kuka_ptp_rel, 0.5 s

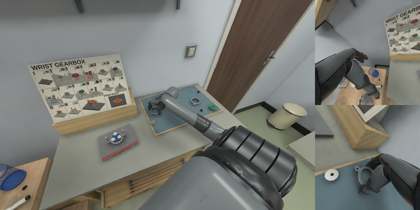R joints -3 42 -3 112 41 -64 2, 529 -361 27, 2 -2 -100, 97 25 1, 65, tips 16 9 126, 27 90 126, 6 91 124, -13 40 62. L joints 89 87 -48 111 -96 103 -115, 478 218 432, 0 0 -100, -92 -40 0, 96, tips 17 13 122, 29 -106 123, 6 -107 125, -18 -107 121. Torso joints 724. Base. Head -38 45. Camera 112 -50 602, 55 -44 -71, -62 -78 0

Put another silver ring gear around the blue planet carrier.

R: PTP_REL {A1 -0.04, A2 0.83, A3 1.09, A4 2.42, A5 0.62, A6 -2.11, A7 1.14}
R: GRIP(49.0)
R: SET_thumb({thumb_x 0.6, thumb_y 5.6, thumb_z -2.7})
R: SET_index({index_x -0.3, index_y -5.5, index_z -1.3})
R: SET_middle({middle_x 0.0, middle_y -6.1, middle_z -1.2})
R: SET_ring({ring_x -0.1, ring_y 1.0, ring_z -3.6})
L: PTP_REL {A1 -0.07, A2 0.51, A3 0.21, A4 0.39, A5 0.31, A6 -0.07, A7 0.03}
